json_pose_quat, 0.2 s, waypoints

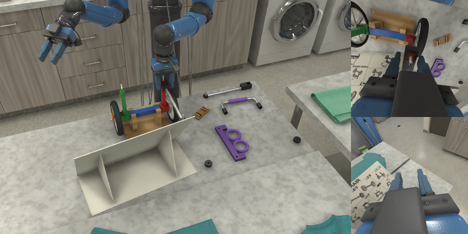R 527 -445 412, 82 -38 -43, -42 -91 0, 40. L 462 -45 221, -1 0 -100, -24 97 0, 44. Base. Camera 1556 -111 1062, -73 7 -68, 10 100 0
{"right": {"position": [0.527, -0.445, 0.412], "rotation": [0.116, 0.824, -0.184, 0.523], "gripper": 0.040}, "left": {"position": [0.462, -0.045, 0.221], "rotation": [0.003, 0.121, -0.993, -0.002], "gripper": 0.044}, "base": [0.000, 0.000, 0.000]}

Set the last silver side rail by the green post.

{"left": {"position": [0.465, -0.044, 0.230]}}
